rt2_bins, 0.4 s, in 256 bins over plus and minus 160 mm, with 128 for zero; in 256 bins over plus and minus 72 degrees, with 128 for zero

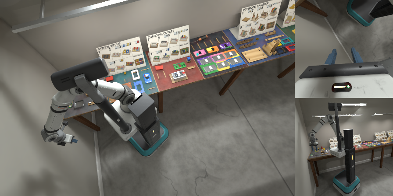R 101 477 240, 0 0 -100, -79 -62 0, 48. Base. Camera -446 139 1226, 37 -23 -90, -68 -73 -9

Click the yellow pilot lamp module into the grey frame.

0 128 128 128 128 128 128 144 161 129 109
